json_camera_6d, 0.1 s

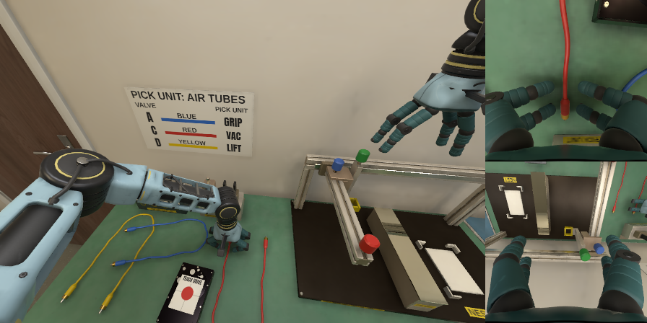R 355 -37 384, 0 78 63, -100 -6 7, 112, tips 19 -66 131, 19 66 131, -19 66 131, -19 -66 131. L -46 285 630, -1 79 61, -99 -10 12, 27, tips 19 22 109, 19 -22 109, -19 -22 109, -19 22 109. Base. Camera 620, 0 -78 -63
{"right": {"position": [0.355, -0.037, 0.384], "rotation": [-0.093, 0.624, -0.776, -0.996, -0.058, 0.072], "gripper": 0.112, "thumb": [0.019, -0.066, 0.131], "index": [0.019, 0.066, 0.131], "middle": [-0.019, 0.066, 0.131], "ring": [-0.019, -0.066, 0.131]}, "left": {"position": [-0.046, 0.285, 0.630], "rotation": [-0.155, 0.599, -0.786, -0.988, -0.099, 0.120], "gripper": 0.027, "thumb": [0.019, 0.022, 0.109], "index": [0.019, -0.022, 0.109], "middle": [-0.019, -0.022, 0.109], "ring": [-0.019, 0.022, 0.109]}, "base": [0.000, 0.000, 0.000]}

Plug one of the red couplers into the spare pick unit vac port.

{"right": {"position": [0.355, -0.037, 0.384], "rotation": [-0.093, 0.624, -0.776, -0.996, -0.057, 0.073], "gripper": 0.112, "thumb": [0.019, -0.066, 0.131], "index": [0.019, 0.066, 0.131], "middle": [-0.019, 0.066, 0.131], "ring": [-0.019, -0.066, 0.131]}, "left": {"position": [-0.046, 0.287, 0.633], "rotation": [-0.155, 0.599, -0.786, -0.988, -0.099, 0.120], "gripper": 0.027, "thumb": [0.019, 0.022, 0.109], "index": [0.019, -0.022, 0.109], "middle": [-0.019, -0.022, 0.109], "ring": [-0.019, 0.023, 0.109]}, "base": [0.000, 0.000, 0.000]}
